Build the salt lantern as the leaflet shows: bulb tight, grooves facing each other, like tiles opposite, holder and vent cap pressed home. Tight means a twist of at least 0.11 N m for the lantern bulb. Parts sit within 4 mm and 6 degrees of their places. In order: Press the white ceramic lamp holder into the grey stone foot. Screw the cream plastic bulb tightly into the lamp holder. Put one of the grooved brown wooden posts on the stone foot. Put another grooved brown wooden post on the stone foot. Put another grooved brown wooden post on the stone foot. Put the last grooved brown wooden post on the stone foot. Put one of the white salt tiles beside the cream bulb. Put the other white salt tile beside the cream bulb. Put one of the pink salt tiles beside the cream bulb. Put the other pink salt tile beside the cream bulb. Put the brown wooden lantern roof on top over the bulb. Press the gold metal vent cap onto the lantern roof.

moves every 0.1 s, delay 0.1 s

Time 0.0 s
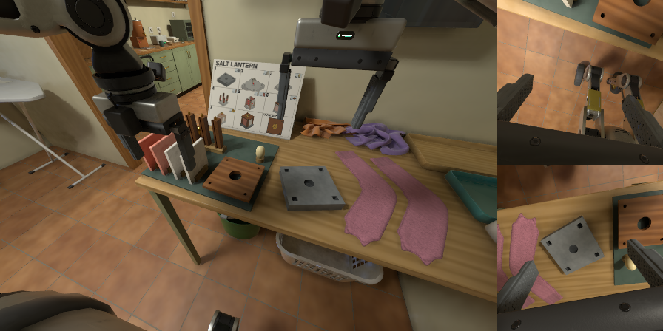C542 R527535317500600500404500528110e582511283 L456556315500600500596499473110e392492282 E516542

hold
E490498
E465493
E433486
E409481
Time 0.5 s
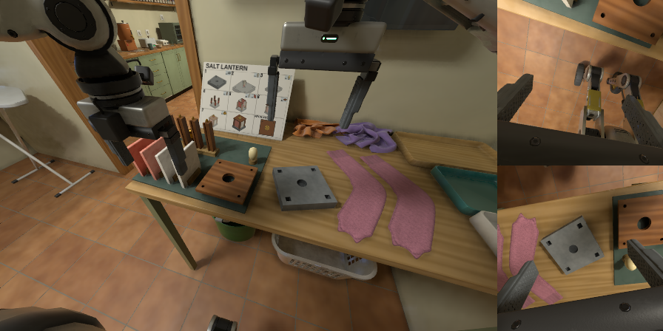C541 R520535319500600500402500520110e577512289 L449556311500600500598499481110e388492273 E511541

E404480
E419484
E450490
hold
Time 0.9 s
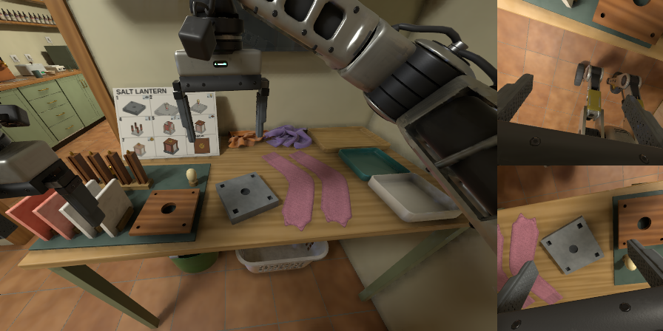C537 R485537321500600500402500481110e550513315 L423558286501600500598499519110e380494228 E489537

hold
hold
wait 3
R500499500 L500499500
R500494500e500494500 L500494500e500494500
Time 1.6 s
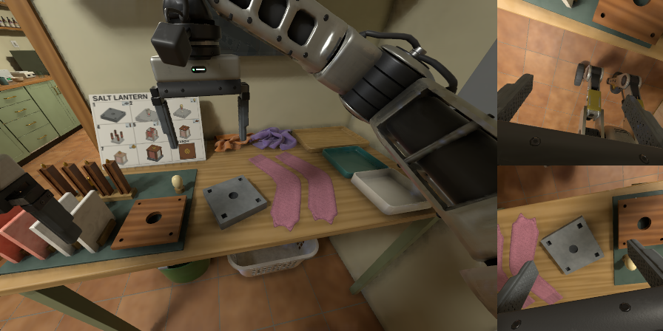C536 R480537320500600500403500476110e545513317 L420558282501600500597499524110e381494222 E486536

R500486500e500486500 L500486500e500486500
R500479500e500480500 L500480500e500480500
R500476500e499477499 L500475500e501478499
R500476500e499478499 L500476500e501479499
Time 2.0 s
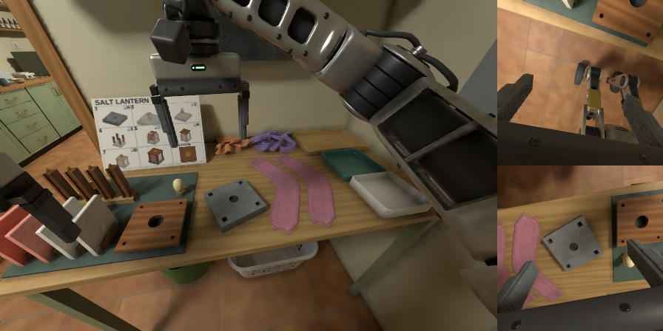C536 R480536320500600500403500476110e545512317 L420557282501600500597499524110e381492222 E486536

R500479500e500480500 L500479500e500480500
R500481500e500481500 L500481500e500480501
R500486500e501483501 L500486500e499481501
Re502490501 L500494500e499489501
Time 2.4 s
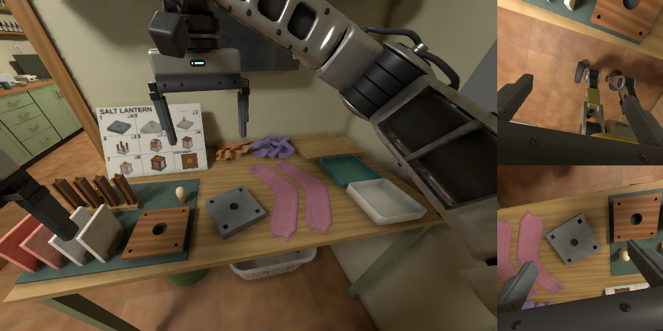C536 R480535320500600500403500476110e545513317 L420556282501600500597499524110e381493222 E486536

R500499500
L500500500
hold
hold
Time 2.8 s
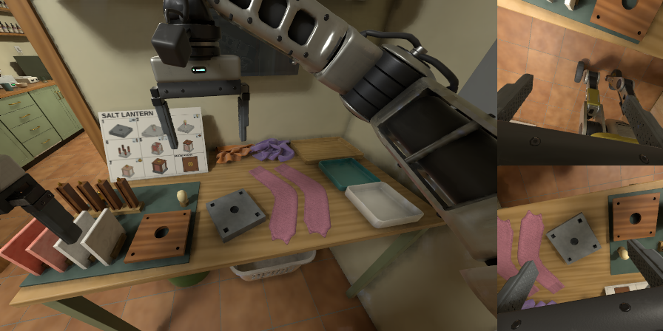C536 R481537320500600500403500477110e545513317 L420558282501600500597499524110e381494222 E486536

hold
B508500500
B523500500
B538500500
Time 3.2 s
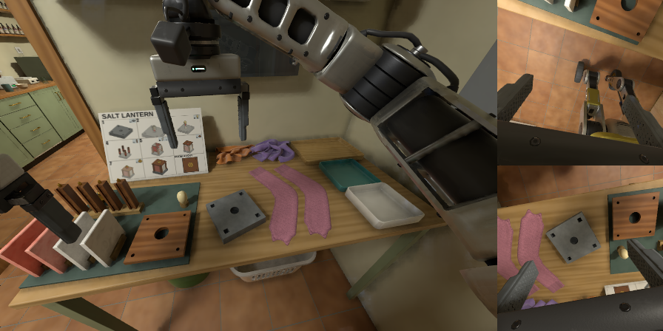C536 R480537320500600500403500476110e545513317 L420558282500600500597499524110e381494222 E486536

B548500499
B551500499
B546500500
B535500500
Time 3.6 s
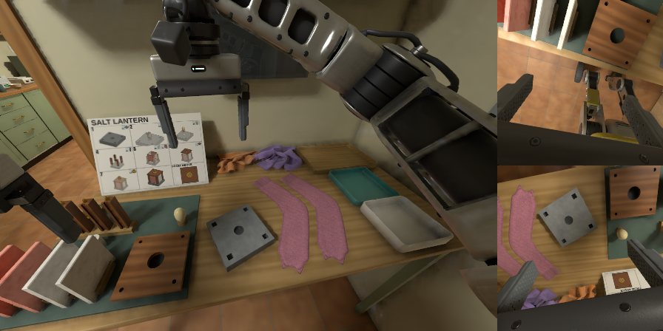C536 R480537320500600500403500476110e545513316 L420558282501600500597499524110e381494222 E486536

B519500500
hold
hold
hold
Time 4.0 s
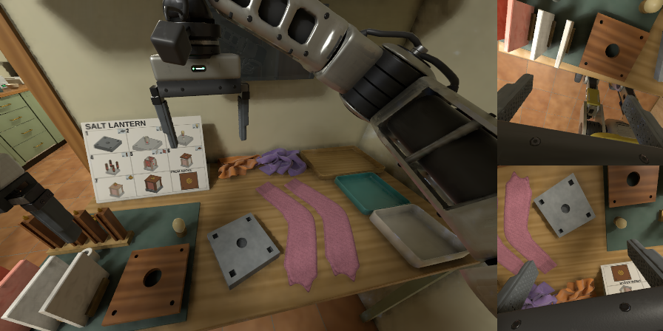C536 R480537320500600500403500476110e545513317 L420558282501600500597499524110e381494223 E486536

hold
hold
hold
hold
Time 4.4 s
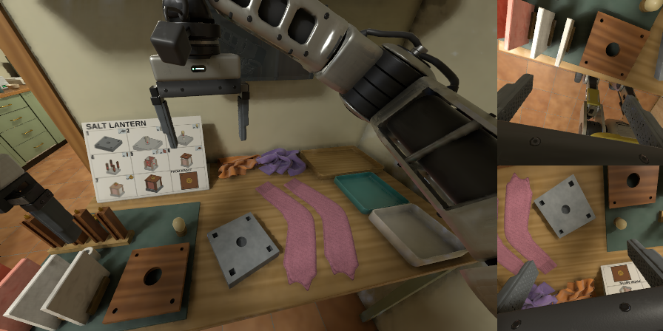C536 R480537320500600500403500476110e545513317 L420558282501600500597499524110e381494222 E486536

R502502500499501501500
R505505501497502501500e509501501
R509509503493504502500e516501501
R512512504490506504500e523502501
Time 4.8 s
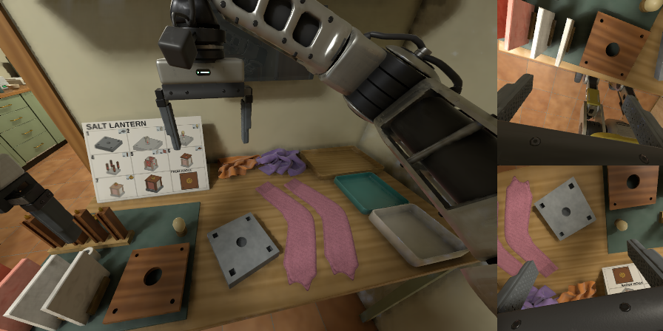C536 R482539320499600496402498479110e547514317 L420558282501600500597499524110e381494222 E486536

R514515504488508505500e528506501
R516516505487509506500e528509501
R516517506486509506500e528511500
R517517506486509506500e528515499
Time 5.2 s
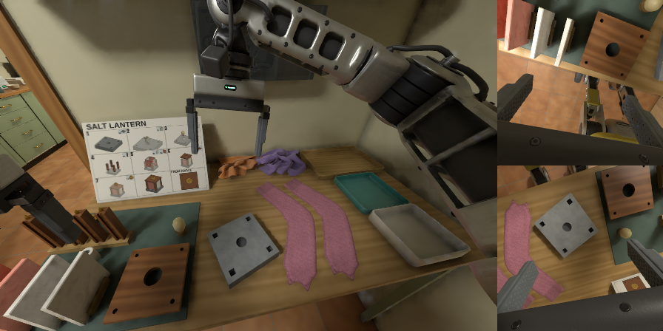C536 R489545322489597479401487492110e559516318 L420558282501600500597499524110e381494222 E486536

R518517507486509506500
R518518508486509506500
R517517507486510506500
R518517506486510505500
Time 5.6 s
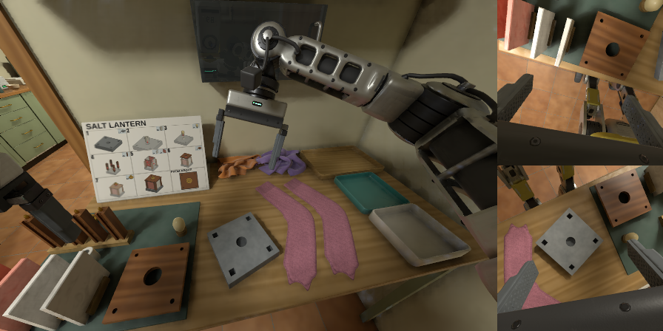C536 R497554325474587459403477513110e573526316 L420558282501600500597499524110e381494222 E486536

R517517507486509505500
R515517508486509506500
R515516507486509506500
R516516506486509506500
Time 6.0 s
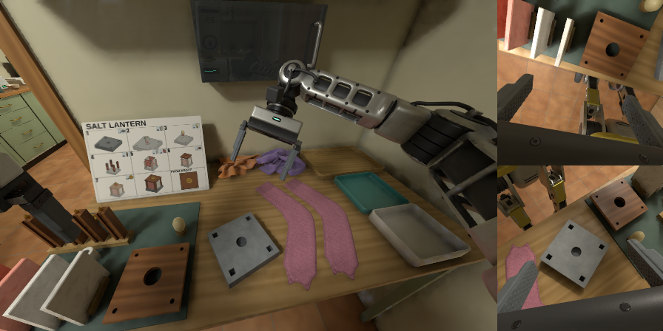C536 R504560328462576447408474529110e580533315 L420558282501600500597499524110e381494222 E486536

R516516506486509506500
R516515506486509506500
R517515507486509506500
R517515508486509505500
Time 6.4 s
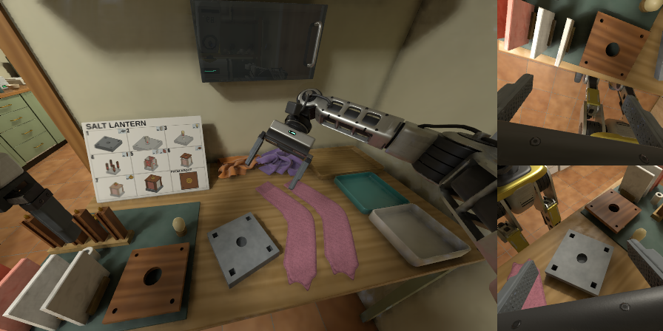C536 R512568331445557438417474550110e588543310 L420558282501600500597499524110e381494222 E486536

R517515509487509505500
R517515510487509506500
R517515509486509506500
R517516509486509506500
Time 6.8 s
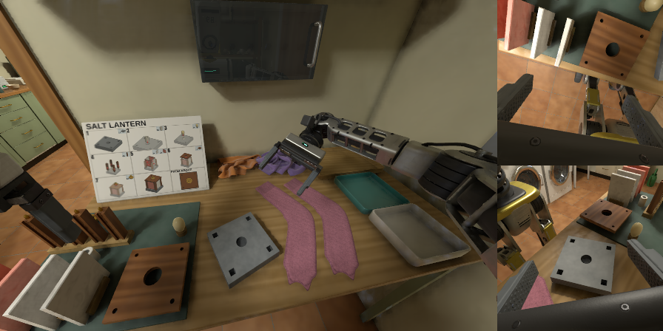C536 R519575335432538437428480566110e591550307 L420558282501600500597499524110e381494222 E486536

R517516509486509506500
R517515510486509506500
R516514510486509505500e499510497
R515513509486509505500
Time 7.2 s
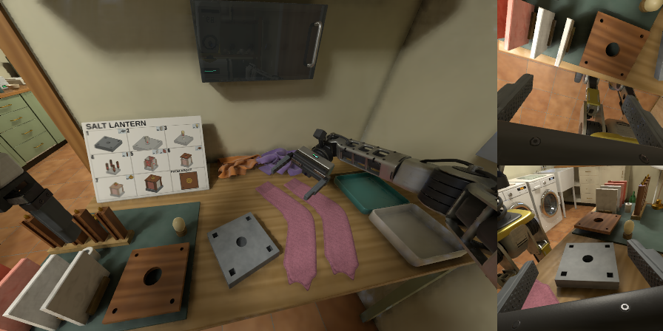C536 R526581339422520441438488577110e592555305 L420558282501600500597499524110e381494222 E486536

R514513509488508505500
R512512509490507505500
R508507506493504503500
R505503503495502501500
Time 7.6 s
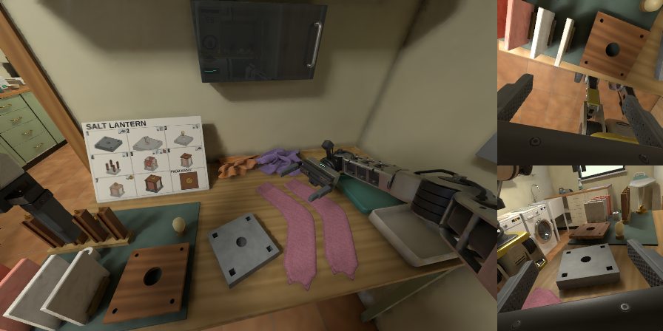C536 R532586343415504448448498585110e590560304 L420558282501600500597499524110e381494222 E486536

R502501502498502501500
hold
hold
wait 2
L498500500
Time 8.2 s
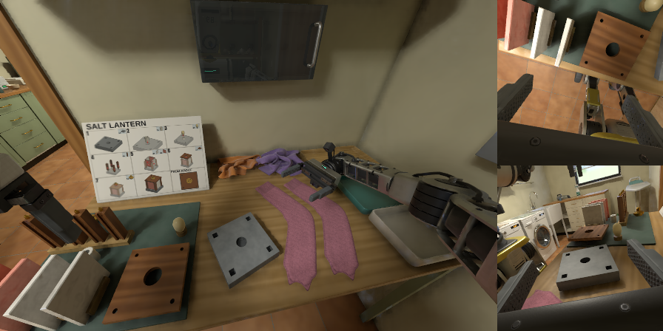C536 R533587343414501450450500586110e590561304 L420558282501600500597499524110e381494222 E486536

L495499500501499500500
L492498500501497500500e499501493
L489497500502496500500e499501490
L486497500502496500500e498503488
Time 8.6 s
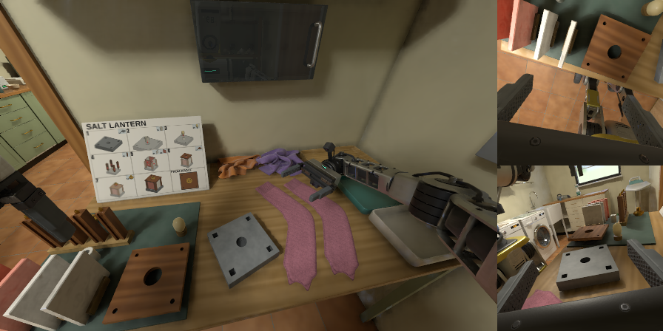C536 R533587343414502450450500586110e590561304 L418557282501600501596499527110e380494221 E486536

L483497499502495500500e497505486
R500500500 L480497498503494500500e497507484
L479497497503494500500e496509482
L478498496503494499500e496511482
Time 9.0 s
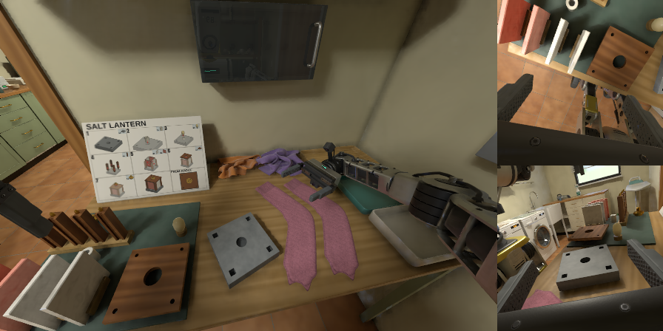C536 R533587343414502450450500586110e589561304 L410556282501600505594497534110e379497214 E486536

L477499496503494498500e495514481
L477501496503494498500e495516482
L477503495503494498500e495518483
L479505495503494497500e495520484
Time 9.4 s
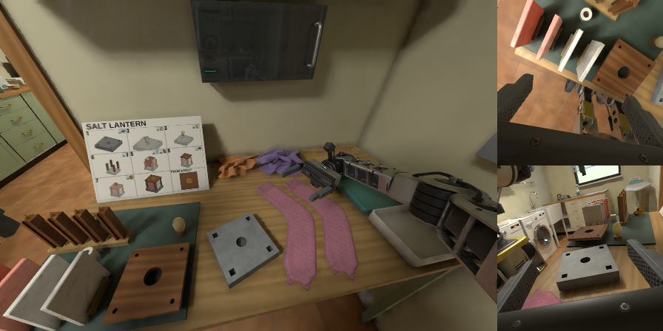C536 R533587343414502450450500586110e590561304 L400556280504599510590492543110e377503206 E486536

L481507496503495496500e495521486
L483509497502496496500e494524490
L486510498502497496500e494526494
L489512500502499496500e495524496
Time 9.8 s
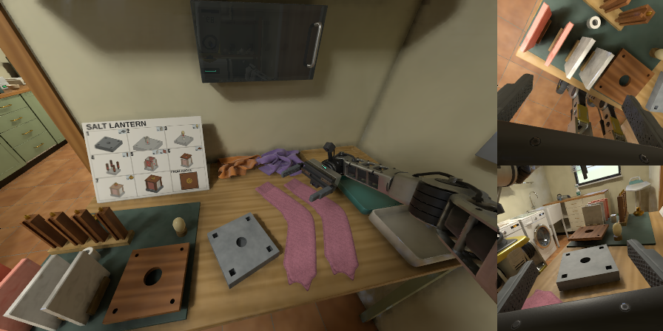C536 R533587343414502450450500586110e589561304 L391560278510598516586483549110e374516199 E486536

L491514502501500496500e494526500
L494515505500502496500e493527505
L498515508500503496500e494524509
L501514509500504497500e494521511
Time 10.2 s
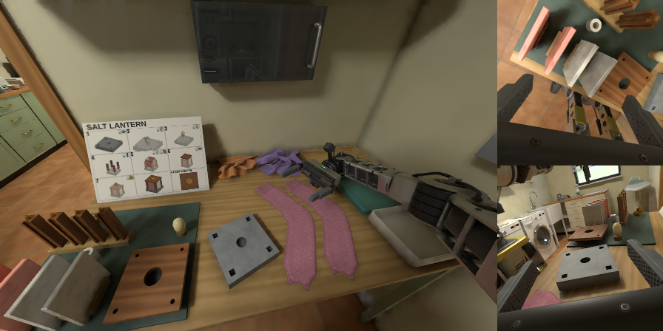C536 R533587343414502450450500586110e590561304 L388566281517597517586477546110e371527201 E486536

L503513511500505499500e494519514
L504511513500506500500
L505510514499507500500
Re500500500 L505508515499507501500e497510521
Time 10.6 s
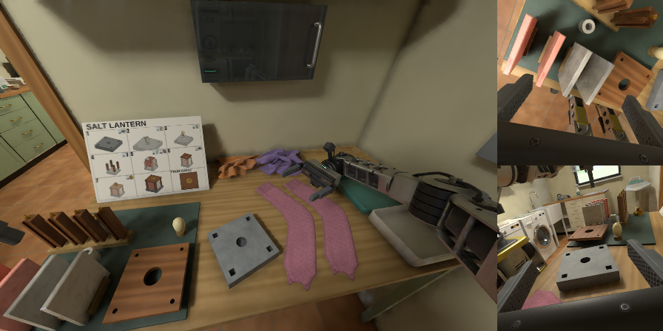C536 R533587343414502450450500586110e590561304 L390571286520597514589476538110e369536209 E486536

L506507514499508503500e497504520
Re500500500 L506505515499508504500e498501522
L505503515498507504500e498500521
Re500499500 L504501513498507505500e499497520
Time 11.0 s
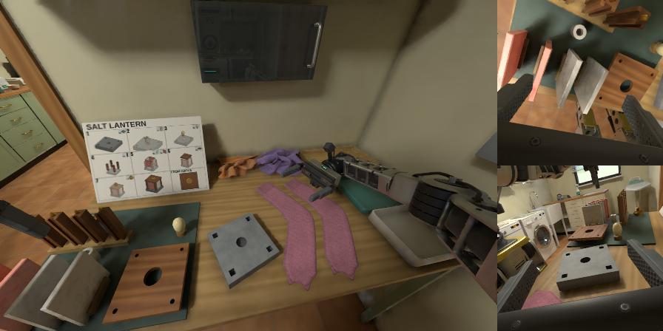C536 R533587343414502450450500586110e589561304 L392574292516598510594481528110e368537218 E486536

L502500511499507506500e499496517
Re501500500 L501499510499506506500e500495515
L501499509499505506500e502494514
L500497508499504505500e502493513
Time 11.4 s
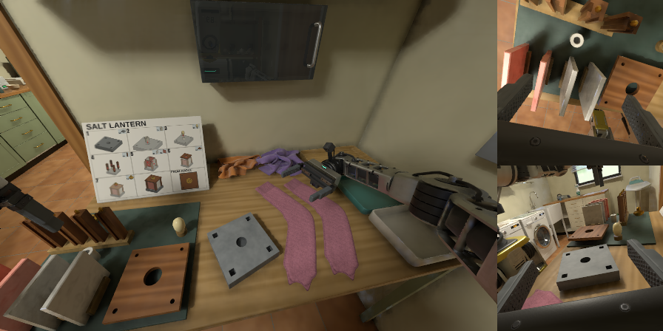C536 R533587343414502450450500586110e590561304 L393573296509599507597490520110e368535224 E486536

L500497507499504505500e501494510
L499498506499503505500e501495508
L499498504499502504500e501494506
L499498503499502503500
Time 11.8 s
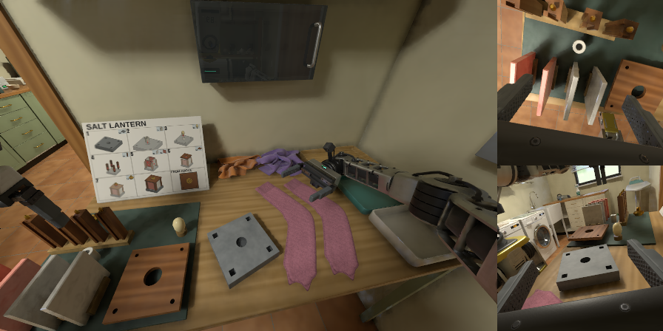C536 R533587343414502450450500586110e590561304 L393572299501600505599498515110e369531230 E486536

L500498502
hold
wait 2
E507504
E529517
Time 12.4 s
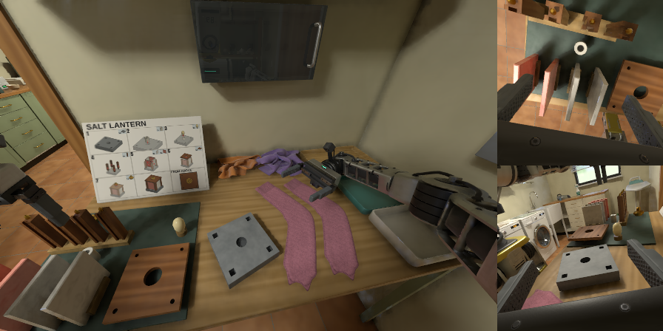C536 R533587343414502450450500586110e590561304 L393572300500600504599499514110e369531231 E486536

E559534
E585549
E593553
E579545
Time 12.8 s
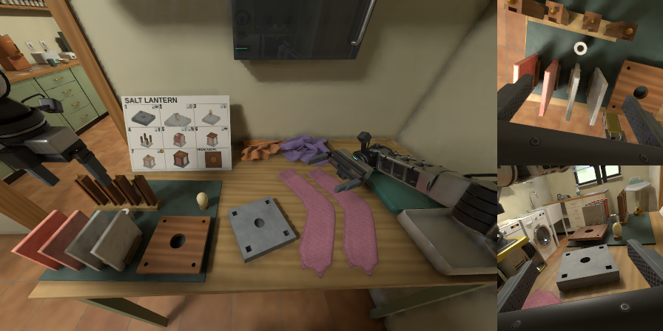C543 R555585335405502468468500595110e603559285 L409570321501600504600499493110e372529258 E498543

E550528
hold
hold
hold
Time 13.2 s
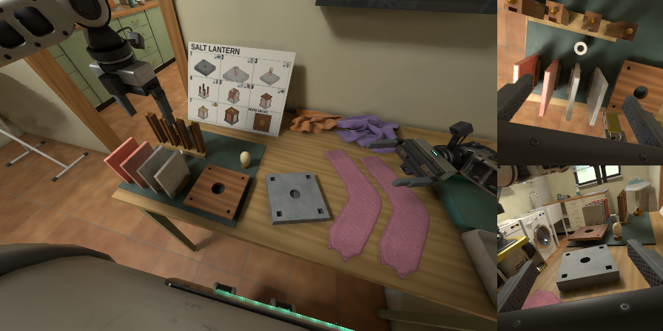C552 R581582317400502495495500600110e613556256 L437567343502600504594499466110e384526293 E514552

hold
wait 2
L500503502501500500460
L500506503501500500460
L501513505501500499460
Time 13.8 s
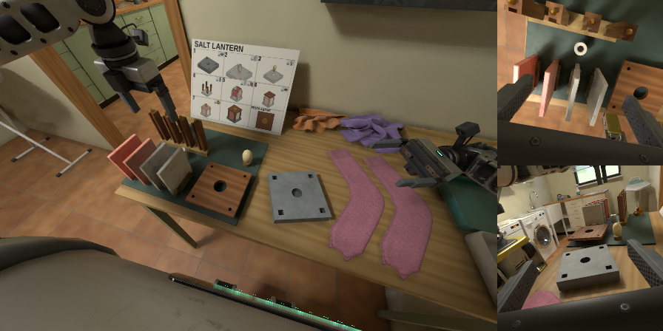C552 R582582316400502496496500600110e613556255 L437568344502600505594500466083e384526293 E514552

L503519507502500499485
L503524509503500499500
L503527509504500499500
L503528509504500499500
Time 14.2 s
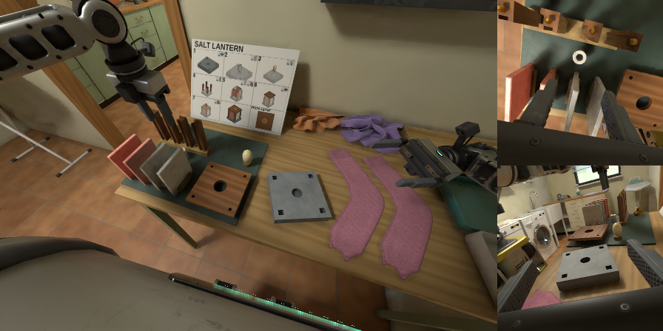C552 R582582316400502496496500600110e613556255 L438575347504600507594499466055e384528294 E514552

L503528508504500499500
L502529507
L500530504e500503501
L499526502
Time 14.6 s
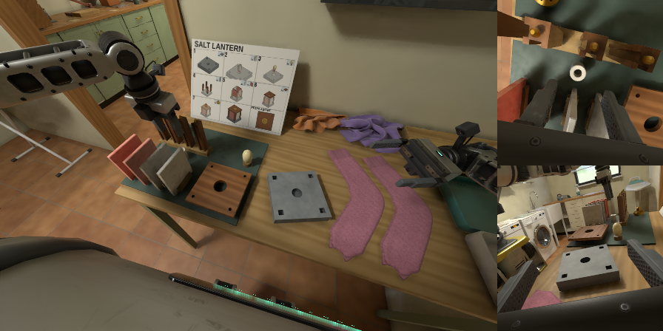C552 R582582316400502496496500600110e613556255 L440588351505599512594500466055e385532294 E514552

L499519501
L500514500
L500509501
L500505501
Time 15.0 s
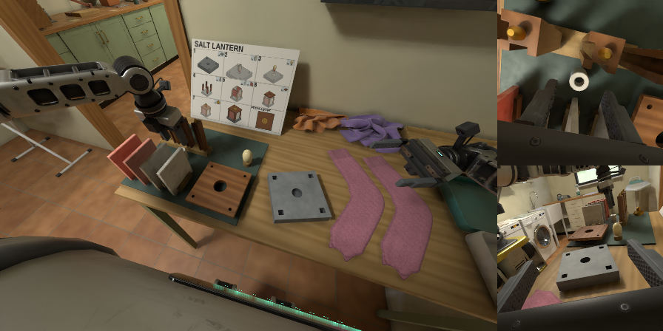C552 R582582316400502496496500600110e613556255 L439598351505599512594500466055e385533295 E514552

hold
hold
L500501500
L500503500
L500507501
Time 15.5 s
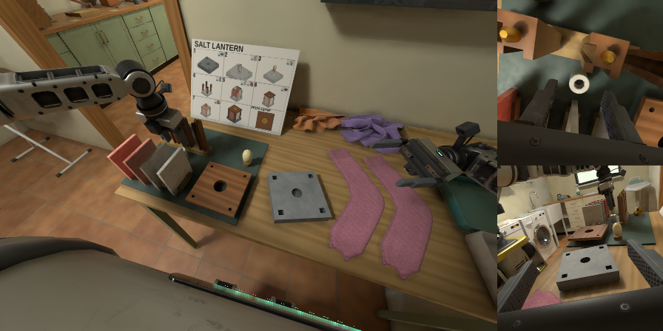C552 R582582316400502496496500600110e613556255 L439599352505599512594500466055e385533295 E514552

L500510501
L500513500
L500515500
L500516500
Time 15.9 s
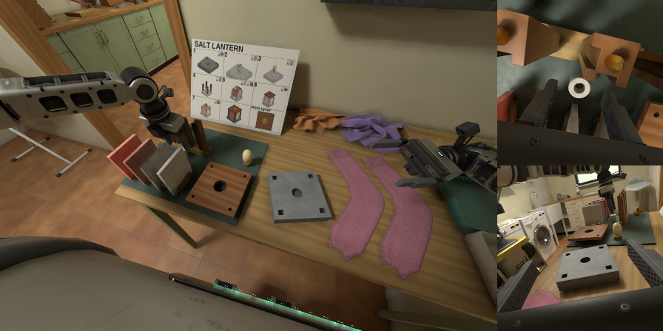C552 R582582316400502496496500600110e613556255 L439604352505599512594500466055e386535296 E514552

L500516500
L500514500
L500511500
L500507500
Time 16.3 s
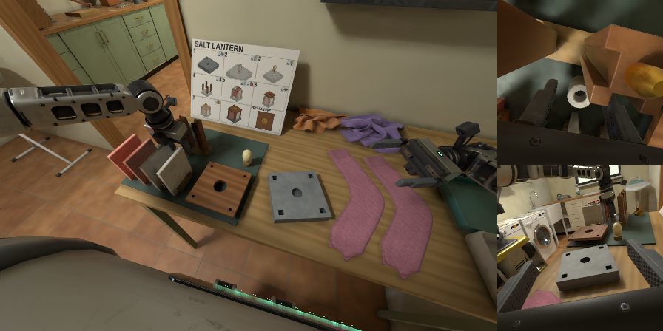C552 R582582316400502496496500600110e613556255 L439610352505599512594500466055e387537296 E514552

L501505500
hold
hold
hold
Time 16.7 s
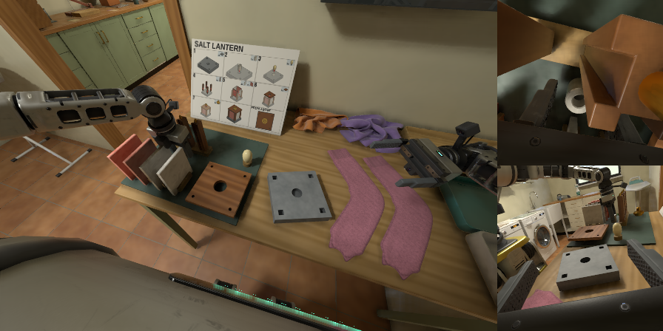C552 R582582316400502496496500600110e613556255 L440612352505599512594500466055e387537297 E514552

hold
L500500500500500499460
L500500500500500499460
L499500500500500500460
L500500500
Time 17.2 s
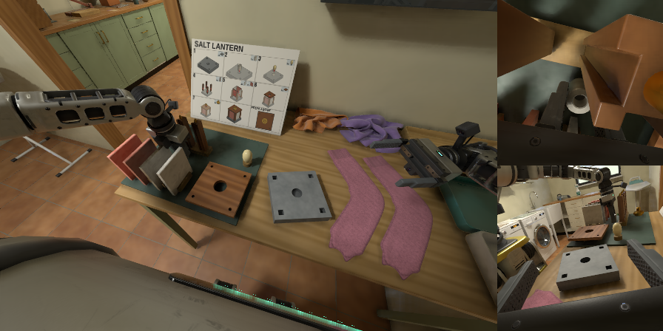C552 R582582316400502496496500600110e613556255 L439612352506599512594499466029e387537296 E514552

hold
hold
L500496500
L500490500
L500481501
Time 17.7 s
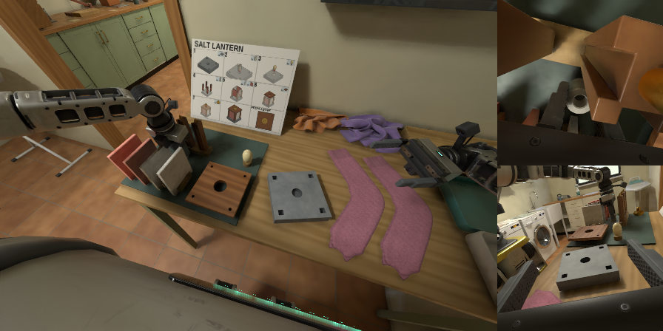C552 R582582316400502496496500600110e613556255 L439611352505599512594499466029e387537296 E514552

L500473501
L500467500
L501465499
L505468498
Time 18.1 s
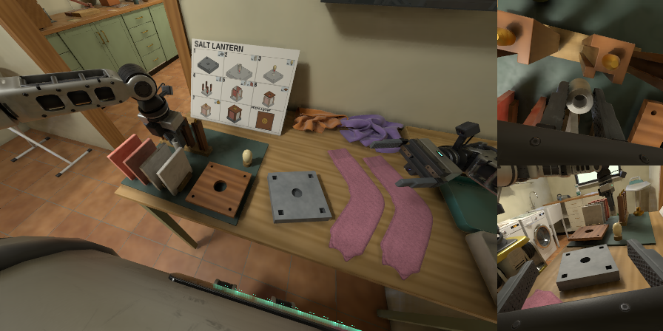C552 R582582316400502496496500600110e613556255 L439598352505599513594499466029e386534295 E514552

L510474496
L519484493e506494508
L529492490e510494513
L535497489
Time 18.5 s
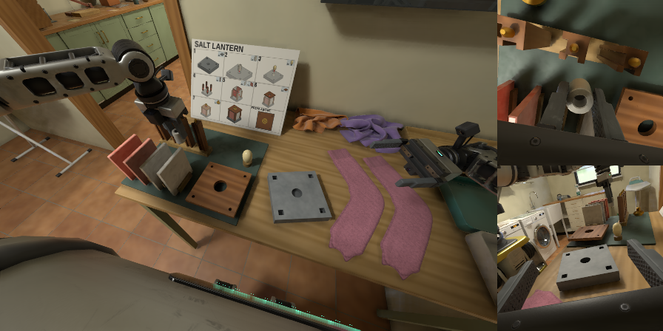C552 R582582316400502496496500600110e613556255 L446589349505599512594499466029e386532296 E514552

L537499488
L537500487
L536501487
L536502486
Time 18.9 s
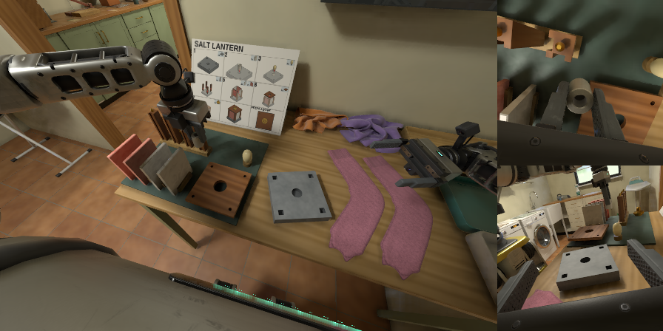C552 R582582316400502496496500600110e613556255 L464588343505599512594500466029e396531306 E514552

L536502485
L536502485
L536502485e526499517
L535502485e528499516
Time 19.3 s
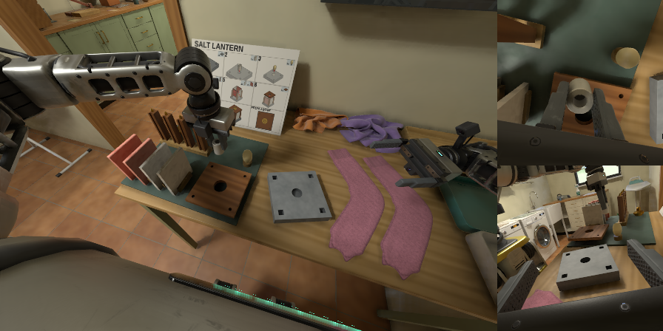C552 R582582316400502496496500600110e613556255 L478589337505599512594499466029e404533312 E514552

L534502485e530500515
L534503484
L534503484
L535504484
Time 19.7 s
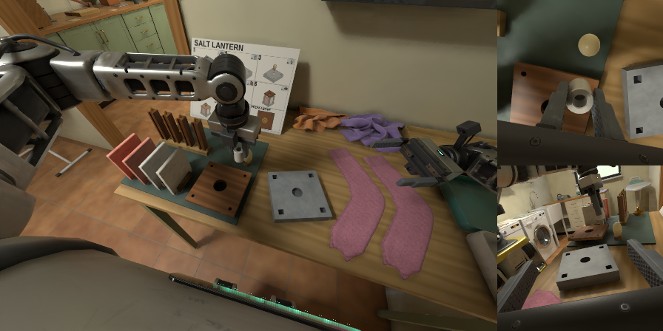C552 R582581316400502496496500600110e614556255 L493590330505599512594500466029e417532319 E514552

L536505484
L536504484
L535503484
L535503485
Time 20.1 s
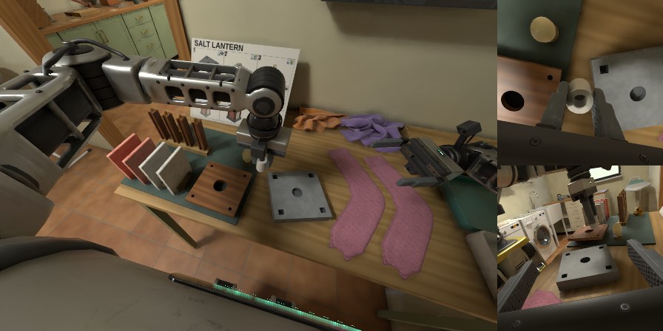C552 R582581316400502496496500600110e614555255 L509592323505599512594500466029e433534323 E514552

L535503486e538501501
L534502486e537500499
L533503486e535502497
L529508488e530506496
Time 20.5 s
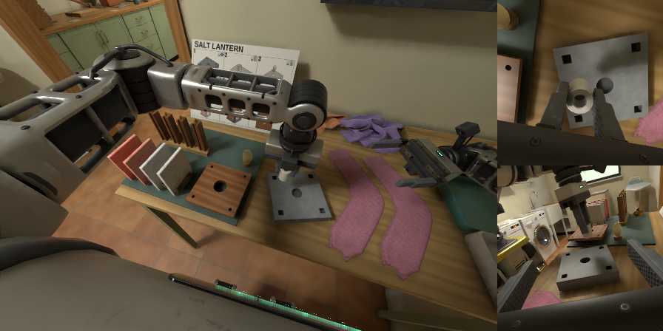C552 R582582316400502496496500600110e613556255 L525594316505599512594500466029e449536323 E514552

L524513490e526508495
L516519494e516510496
L508521498
L502517499
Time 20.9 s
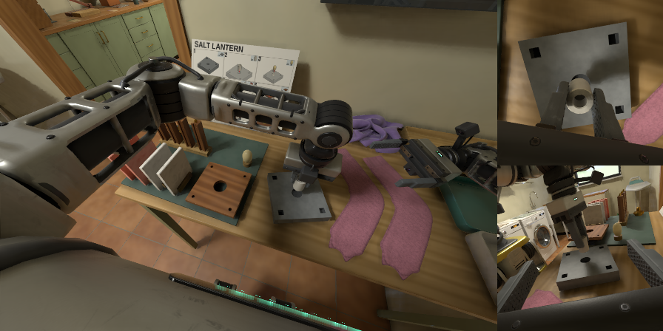C552 R582582316400502496496500600110e613556255 L534601313505599512594500466029e461539321 E514552

L500511499
L499506499
hold
hold
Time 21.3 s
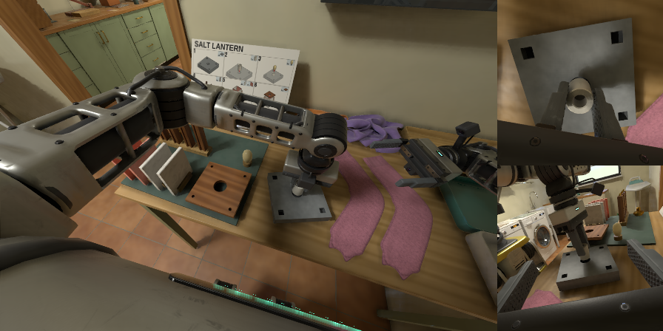C552 R582582316400502496496500600110e613556255 L534605312505599512594499466029e461542321 E514552

hold
L500500500
L500501499
L501502499
L501503499
L501503499
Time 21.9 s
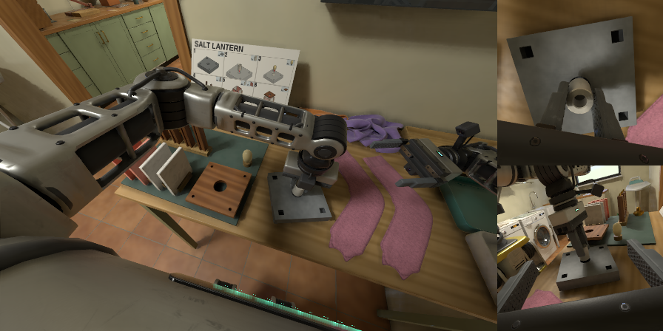C552 R582582316400502496496500600110e613556255 L534606312505599512594499466029e461542321 E514552

L501504499
L501505500
L500505500
L500505499
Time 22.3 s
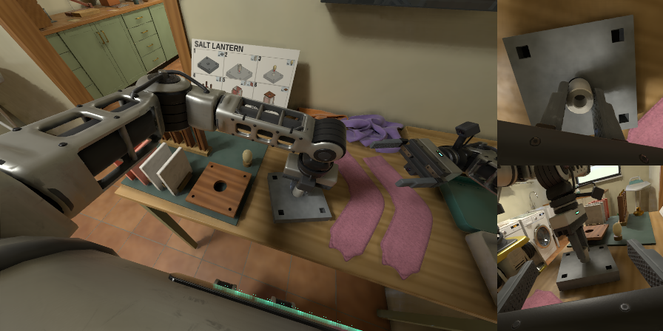C552 R582582316400502496496500600110e613556255 L535607312505599512594499466029e462543321 E514552

L500507499
L499509499
L499511499
L500509499
